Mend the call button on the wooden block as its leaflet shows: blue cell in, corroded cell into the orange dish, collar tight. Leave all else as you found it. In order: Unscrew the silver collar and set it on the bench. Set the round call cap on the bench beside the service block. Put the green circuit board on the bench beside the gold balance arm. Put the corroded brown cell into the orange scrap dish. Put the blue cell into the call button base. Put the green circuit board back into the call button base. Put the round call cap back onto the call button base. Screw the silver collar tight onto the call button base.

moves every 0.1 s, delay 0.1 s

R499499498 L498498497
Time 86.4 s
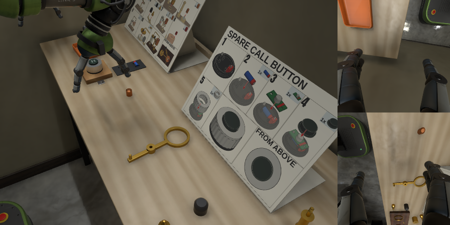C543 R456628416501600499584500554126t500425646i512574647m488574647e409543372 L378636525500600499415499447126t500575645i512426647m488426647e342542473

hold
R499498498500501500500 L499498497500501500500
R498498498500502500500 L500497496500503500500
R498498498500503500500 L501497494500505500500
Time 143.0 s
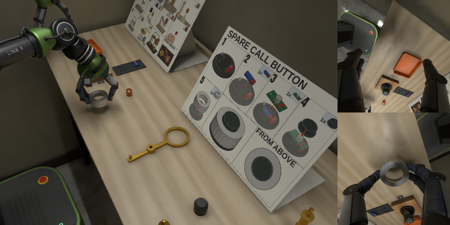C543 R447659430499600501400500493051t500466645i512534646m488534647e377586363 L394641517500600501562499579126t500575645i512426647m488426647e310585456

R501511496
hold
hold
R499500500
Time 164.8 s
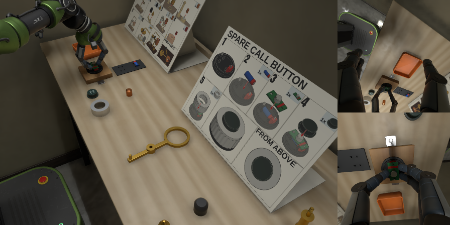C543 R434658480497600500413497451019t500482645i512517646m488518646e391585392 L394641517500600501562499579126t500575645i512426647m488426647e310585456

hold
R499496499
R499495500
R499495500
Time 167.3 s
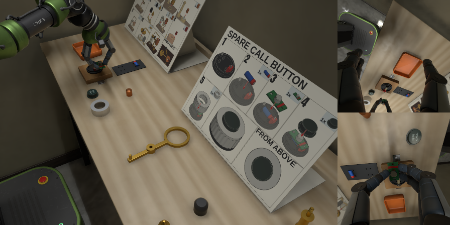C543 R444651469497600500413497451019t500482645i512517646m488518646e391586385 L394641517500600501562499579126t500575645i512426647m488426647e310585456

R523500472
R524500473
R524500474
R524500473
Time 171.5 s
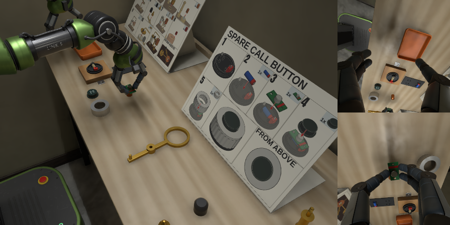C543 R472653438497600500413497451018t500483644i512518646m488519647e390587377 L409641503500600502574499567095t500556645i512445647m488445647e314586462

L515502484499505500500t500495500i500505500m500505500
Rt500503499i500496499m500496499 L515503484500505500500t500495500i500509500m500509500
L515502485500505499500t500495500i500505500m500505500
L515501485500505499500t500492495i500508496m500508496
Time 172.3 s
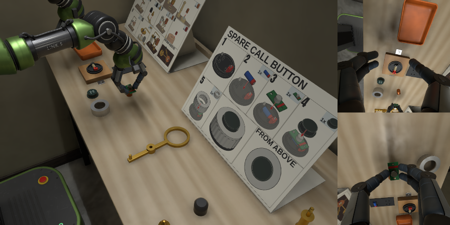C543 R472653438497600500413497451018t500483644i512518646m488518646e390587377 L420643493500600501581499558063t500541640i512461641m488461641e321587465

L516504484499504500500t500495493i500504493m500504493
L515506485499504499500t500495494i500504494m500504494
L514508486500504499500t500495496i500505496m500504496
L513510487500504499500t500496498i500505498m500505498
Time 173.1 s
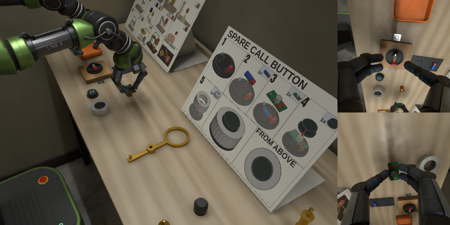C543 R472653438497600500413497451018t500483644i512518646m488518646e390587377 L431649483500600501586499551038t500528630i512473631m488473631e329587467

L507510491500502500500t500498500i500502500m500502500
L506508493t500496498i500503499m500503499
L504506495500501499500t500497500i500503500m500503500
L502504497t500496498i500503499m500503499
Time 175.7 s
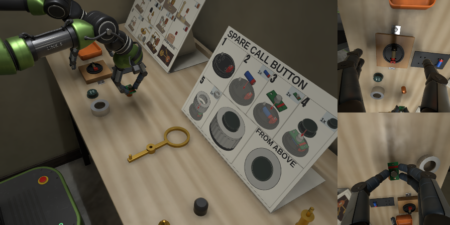C543 R472653438497600500412497452018t500483644i512518646m488518646e390587377 L434654480500600501588499548126t500575645i512426647m488426646e333587467

R503499482500508500500 L500497500502501503500t500497501i500502501m500502501
R504499478500510500500 L500496500503501503500t500493503i500505502m500505502
R504498476500512500500 L500496500504501503500t500499500i500501500m500502500
R504498475500512500500 L500496499504502504500t500493502i500505502m500506502
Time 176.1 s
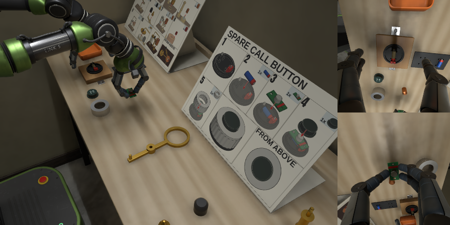C543 R473652432497600500408497460018t500483644i512518646m488518646e388587376 L434653480497600503588501547126t500572646i512428647m488429647e334586467

R504499474499512500500 L500495499504502505500t500500499i500500499m500501499
R505499474499512500500 L500495499505503505500t500499499i500502499m500501499
R505499475499512500500 L500495499505503506500t500500498m500501498
R505499475500512499500 L501495499506503506500t500498499i500502499m500502499
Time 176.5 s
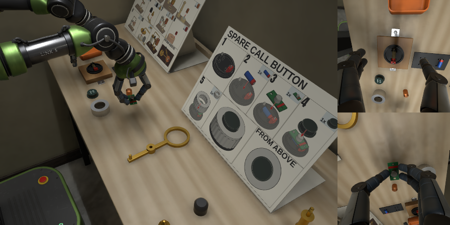C543 R475652422496600500403497476018t500483644i512518646m488518646e386587374 L434652480491599510590503544119t500569646i512432647m488433647e338586467

R504499475500512499500 L501495499506503506500t500497500i500503500m500505500
R504499475500512500500 L500496499506503506500t500496500i500504500
R503499475500512500500 L500496499506502506500t500496500i500504500m500505500
R503499475499512500500 L500497499506502506500t500496500i500504500
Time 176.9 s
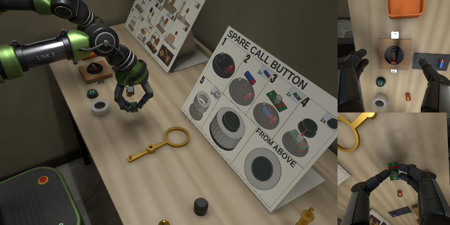C543 R477652415497600501401497488018t500483644i512518646m488518646e384587373 L434651480485598516591507542112t500565646i512435647m488437647e341586466

R503499475499512500500 L500497499506503506500t500496500i500504500m500505500
R503499475499512500500 L500497499506503506500t500496500i500504500
R503499477500511500500 L500497499506503506500t500496500i500504500m500505500
R503499479500510499500 L499498499506503506500t500496500i500504500m500504500
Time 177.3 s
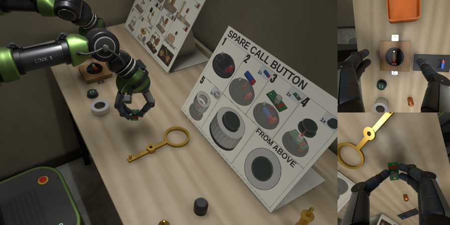C543 R478652405497600501400497504018t500483644i512518646m488518646e383587372 L435650480478594525591511539101t500560646i512441647m488442647e345585465

R503499483500509499500t500502500 L500498499506503506500t500496500i500504500m500505500
R502499487499507500500 L500498499506503506500t500496500i500504500m500505500
R501499492 L500498499505503506500t500496500i500509500m500505500
L500498499505503506500t500496500i500504500m500505500
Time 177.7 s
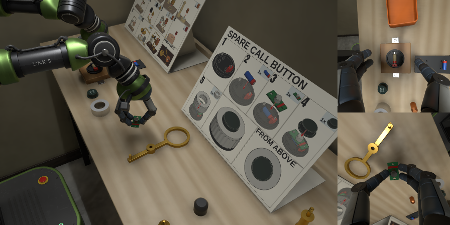C543 R479652399497600502401497514019t500482645i512517646m488518646e383587372 L435649480473591531592514537092t500555646i512445647m488448646e348584464

Rt500504499m500497499 L500498500506503506500t500491500i500504500m500505500
L499498500506503507500t500496500i500504500m500505500
L500498500506503506500t500496500i500510500m500505500
L500499499506503506500t500496500i500504500m500505500
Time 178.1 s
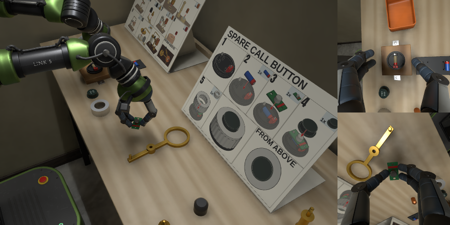C543 R480652398497600501401497515018t500482645i512517646m488517646e383587373 L435649480467586538592519535079t500548646i512451647m488453646e352583463

L500500499506503506500t500490500i500504500m500505500
L500499499506502506500t500496500i500505500m500505500
L499499499506502506500t500495499i500510499m500505500
L499499499506503506500t500495499i500505499m500505500
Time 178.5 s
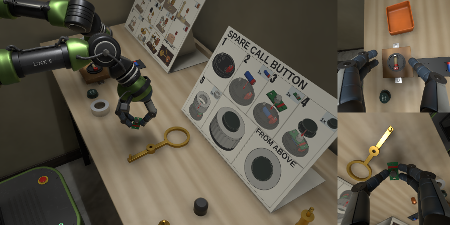C543 R480652398497600501401497515018t500482645i512517646m488517646e383587373 L435649479462581546591524533066t500541646i512458647m488459646e356582462

L499500499505503506500t500495500i500505500m500505500
L499500500505503506500t500495500i500505500m500505500
L500500500506503506500i500502500m500506500
L500500500506503506500t500493499i500505499
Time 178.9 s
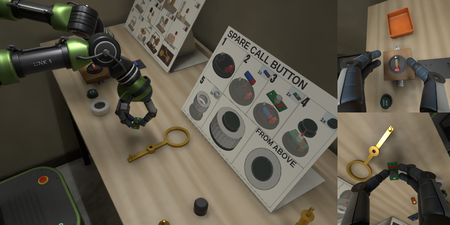C543 R480652398497600501401497515018t500482645i512517646m488517646e383587373 L435648479458574553590529532052t500535645i512466646m488466646e361580460

L499500500506503506500t500497500i500503500
L499499499505503506500t500496500i500510500m500505500
L499499500506503506500t500489501i500511501m500512500
L499499500506503506500t500498500i500500501m500501500
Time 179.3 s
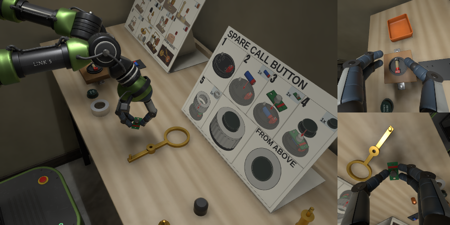C543 R480652398497600501401497515018t500482645i512517646m488517646e383587373 L435649479455567559589533531044t500531645i512471646m488470647e364578459

L499501500505502505500t500492498i500504499m500506499
L499504500504502504500t500495500i500506500m500505500
L499507500t500493500i500506500
L499509500t500495499i500505499m500505499
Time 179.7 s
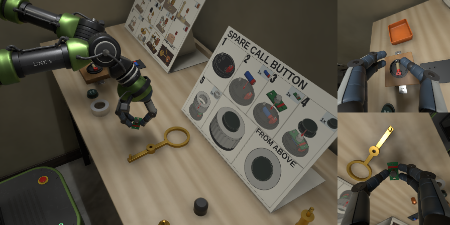C543 R480652398497600501401497515018t500482645i512517646m488517646e383587373 L435649480453560564588537531028t500522644i512478646m488477646e368576457

L498510500t500499500i500503500m500503500
L499509500500500500500t500497501i500504500m500504500
L499508500
L499506500t500496500i500505500m500504500
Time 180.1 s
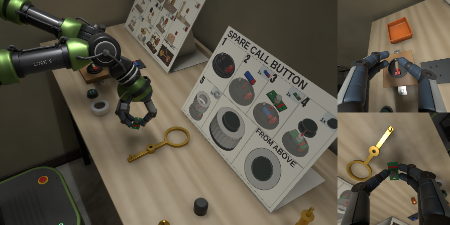C543 R480652398497600501401497515018t500482645i512517646m488517646e383587373 L435652479452559565588537530019t500518645i512483646m488482646e371575456

Lt500496500i500504500m500504500
Lt500496498i500502499m500502499
Lt500490496i500507497m500507497
Lt500499500i500501500m500501500
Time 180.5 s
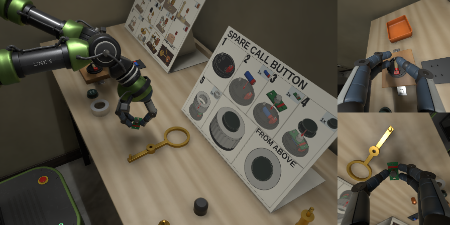C543 R480652398497600501401497515018t500482645i512517646m488517646e383587373 L435654479452559565588537530010t500514645i512487646m488486646e372574456

Lt500495499i500504499m500504499
Lt500492497i500507498m500507498
Lt500502501i500499501m500499501
Lt500507503i500496502
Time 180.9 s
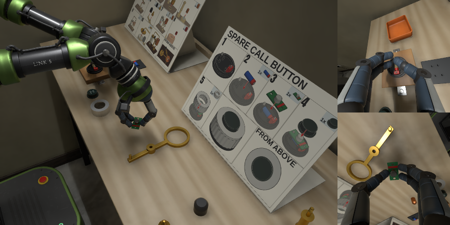C543 R480652398497600501401497515018t500482645i512517646m488517646e383587373 L435654479452559565588537530000t500505642i512493644m488493644e372574456

hold
Rt500505499i500498500 Lm500498501
hold
hold
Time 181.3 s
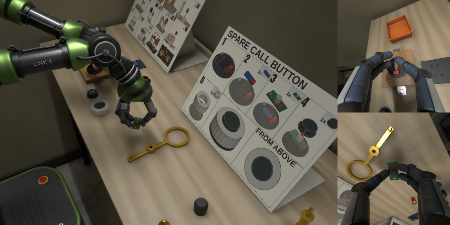C543 R480652398497600501401497515018t500482645i512517646m488517646e383587373 L435654479452559565588537530007t500513645i512489646m488489646e372574456

R499499501i500496499m500496499
Ri500495499
Rt500502500i500496499m500497500
R498499501t500499501i500499500m500499501
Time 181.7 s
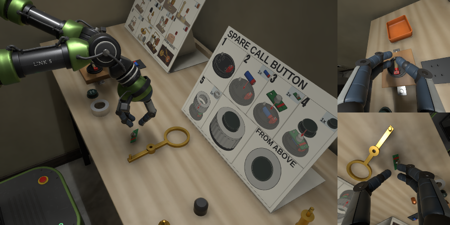C543 R480652399497600501401497515011t500486644i512514646m488514645e383587373 L435654479452559565588537530007t500513645i512489646m488488646e372574456

Rt500499501m500501501
Rt500498501i500501501m500501501
Rt500501500m500499500
Rt500504499i500497499m500496499 L498500500
Rt500499500i500499500m500499500 L498501500
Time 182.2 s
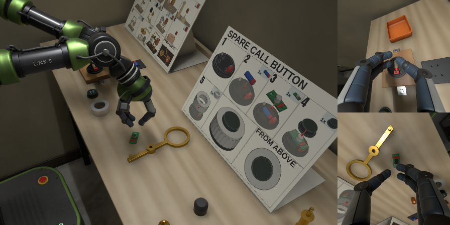C543 R480652399497600501401497515010t500486645i512514646m488514646e383587373 L435654479452559565588537530007t500513645i512489646m488488646e372574456

Rt500499501
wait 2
Rt500498501i500503501m500503501
Rt500485504i500515504m500515504
Rt500470506i500529506m500528506
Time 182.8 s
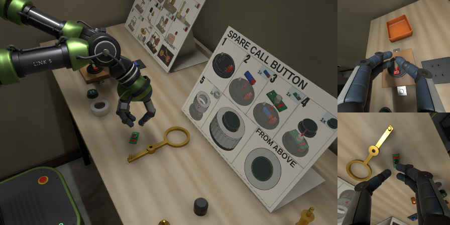C543 R480652399497600501401497515010t500486646i512513647m488513647e383587373 L435654479452559565588537530007t500513645i512489646m488488646e372574456

Rt500449500i500543503m500543503
Rt500461499i500537499m500537499
Rt500475496
Rt500486496i500520495m500520495
